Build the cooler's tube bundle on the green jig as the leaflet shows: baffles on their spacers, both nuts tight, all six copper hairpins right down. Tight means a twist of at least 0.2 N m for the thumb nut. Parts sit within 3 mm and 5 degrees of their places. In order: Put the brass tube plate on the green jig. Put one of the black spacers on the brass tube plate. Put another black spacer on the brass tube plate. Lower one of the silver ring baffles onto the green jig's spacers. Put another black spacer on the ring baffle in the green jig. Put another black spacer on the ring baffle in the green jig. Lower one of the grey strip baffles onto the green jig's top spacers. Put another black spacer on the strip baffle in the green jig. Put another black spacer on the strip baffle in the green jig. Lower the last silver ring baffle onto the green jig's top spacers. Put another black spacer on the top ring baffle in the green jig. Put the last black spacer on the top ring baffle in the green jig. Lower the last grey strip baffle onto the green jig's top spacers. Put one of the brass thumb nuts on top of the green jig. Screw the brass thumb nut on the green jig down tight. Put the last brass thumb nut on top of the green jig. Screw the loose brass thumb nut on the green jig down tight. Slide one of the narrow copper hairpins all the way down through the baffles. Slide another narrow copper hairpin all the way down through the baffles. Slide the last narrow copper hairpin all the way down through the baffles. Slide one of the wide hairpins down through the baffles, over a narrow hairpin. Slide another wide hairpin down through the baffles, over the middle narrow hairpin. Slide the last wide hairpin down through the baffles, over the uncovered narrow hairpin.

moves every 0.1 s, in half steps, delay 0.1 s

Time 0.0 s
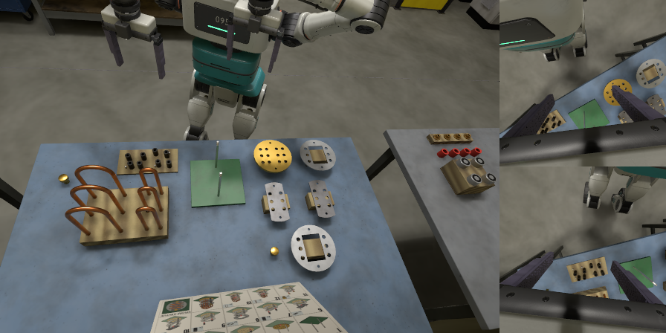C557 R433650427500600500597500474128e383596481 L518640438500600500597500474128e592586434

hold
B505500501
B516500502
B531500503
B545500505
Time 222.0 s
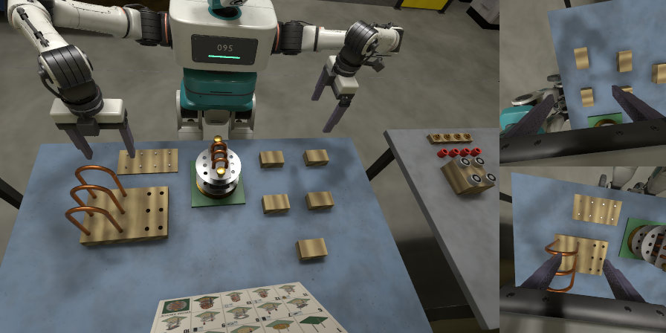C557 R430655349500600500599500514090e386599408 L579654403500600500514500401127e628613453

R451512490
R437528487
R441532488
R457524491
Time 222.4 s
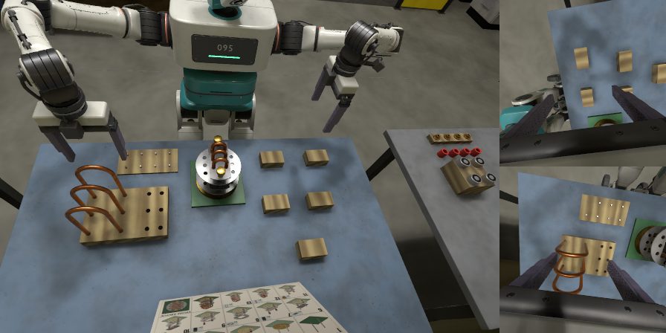C557 R419658347500600500599500514112e381603411 L579654403500600500514500401127e628613453

R478512496
R494504500
hold
hold
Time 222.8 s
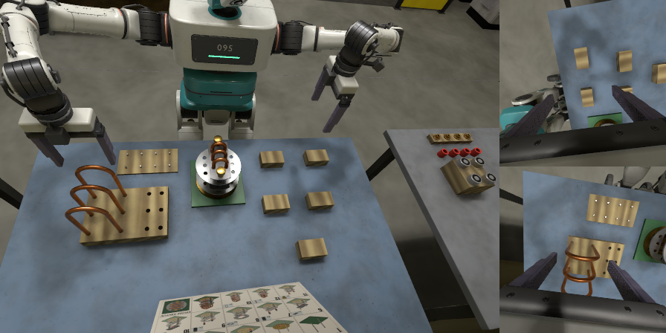C557 R415661346500600500599500514112e380605411 L579654403500600500514500401127e628613453

R500524498e500502498
R500550498e496510498
R500564498
R500564500
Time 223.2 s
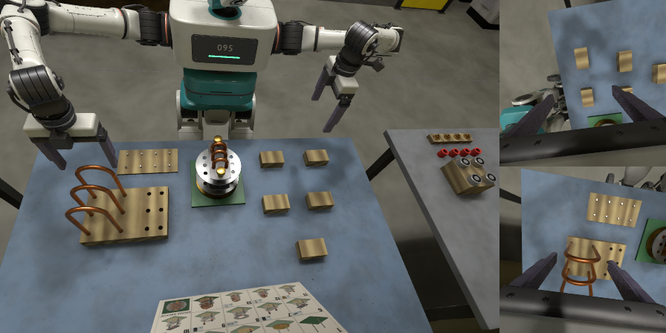C557 R415668345500600500599500514112e379607411 L579654403500600500514500401127e628613453

R498566500
R498564500
R500554500
R502542500
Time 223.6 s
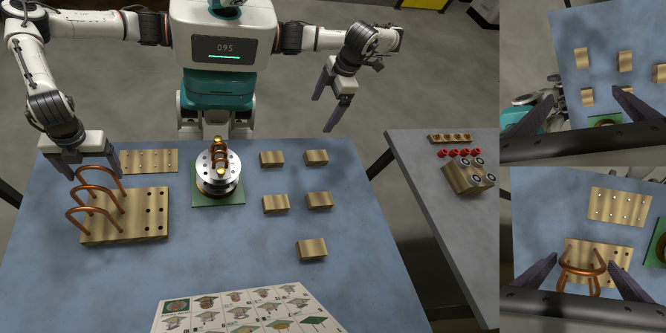C557 R415682345500600500599500514112e377612410 L579654403500600500514500401127e628613453

R500522500
R500506500e502494500
R500500500
R500500500500500500478
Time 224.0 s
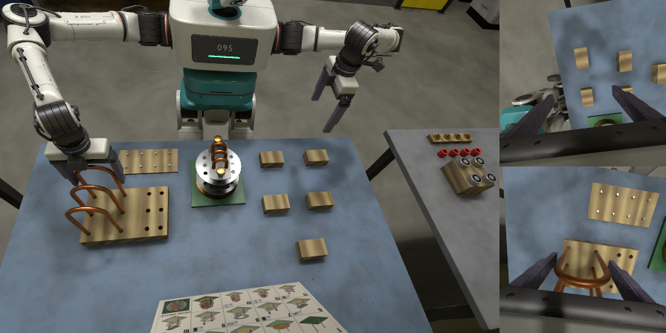C557 R415686345500600500599500514112e377612410 L579654403500600500514500401127e628613453

hold
hold
hold
hold
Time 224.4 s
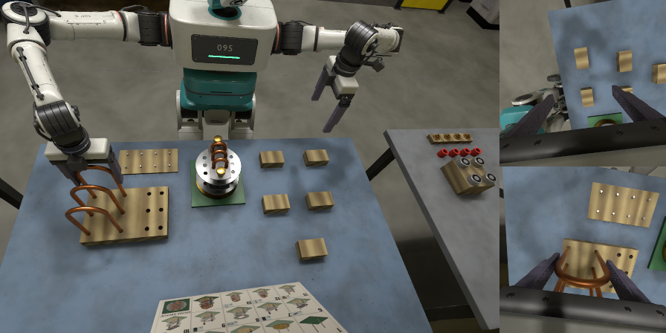C557 R415686345500600500599500514101e377612410 L579654403500600500514500401127e628613453

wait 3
R500490500
R500480500
R500470500
R502466500
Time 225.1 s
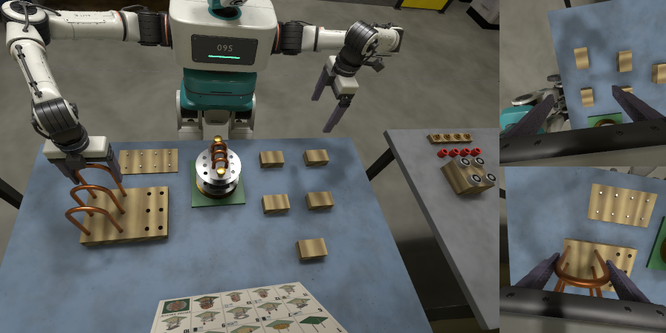C557 R415683345500600500599500514101e377611410 L579654403500600500514500401127e628613453

R500460500
R500454500
R502444500
R506434500
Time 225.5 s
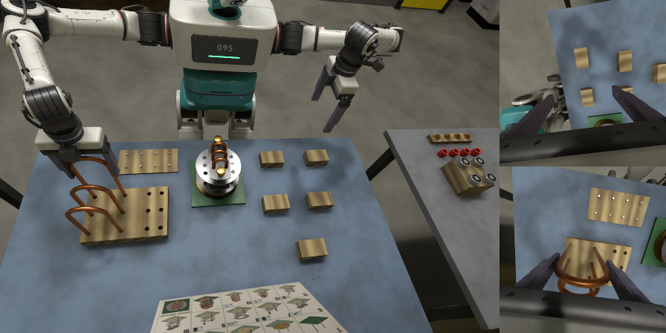C557 R415673345500600500599500514101e378609411 L579654403500600500514500401127e628613453

R528420506e522462496
R553412512e533454490
R577414518e541454485
R593426519e547456481
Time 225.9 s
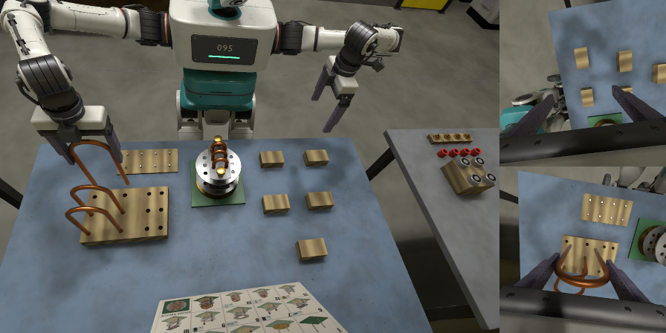C557 R425655348500600500599500514101e384600409 L579654403500600500514500401127e627613453

R601436521e556456480
R605444522e560458480
R609450522e566462481
R611452524e570464481
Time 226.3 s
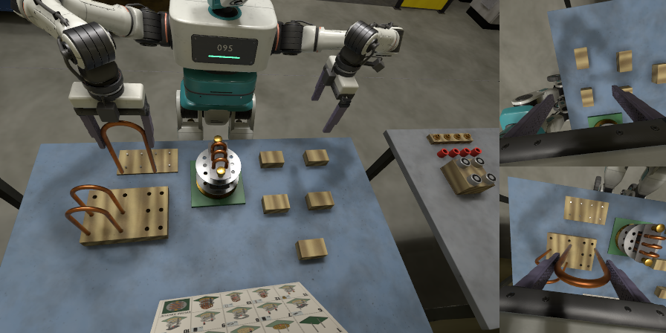C557 R448642352499600500599501514101e398591405 L579654403500600500514500401127e627613453

R613458524e575466483
R615462522e581468486
R615468522e585474488
R615472522e589478490
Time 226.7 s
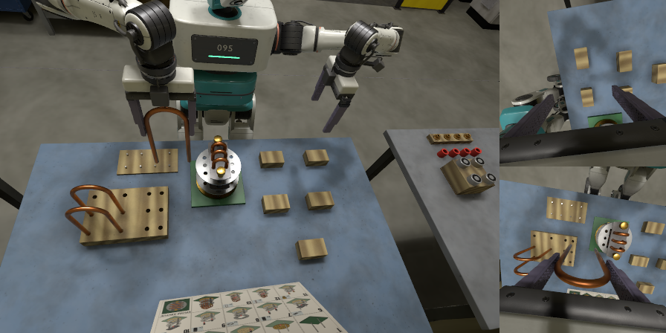C557 R473633357499600500599501514101e416584401 L579654403500600500514500401127e627613453

R615480522e591484493
R611490522e591490495
R589502517e572498497
R563508511e550504498
